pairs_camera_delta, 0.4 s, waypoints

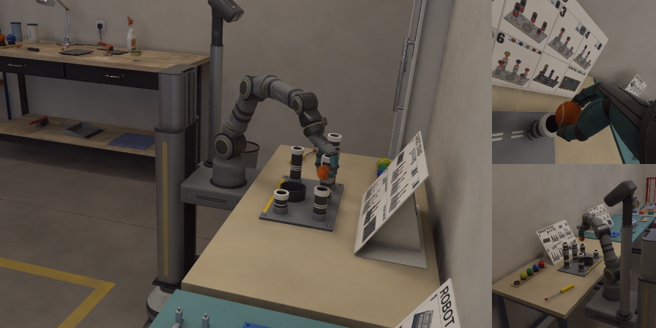R 240 23 1469, -5 93 36, 55 33 -77, 42, tips 13 11 104, 18 66 105, 3 65 105. Base. Camera 701, 5 -93 -36

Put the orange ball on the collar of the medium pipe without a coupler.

position x=-3 y=+29 z=+15 grip=-15 thumb thumb_x=+1 thumb_y=+17 thumb_z=-3 index index_x=-1 index_y=-12 index_z=-2 middle middle_x=+1 middle_y=-7 middle_z=-2
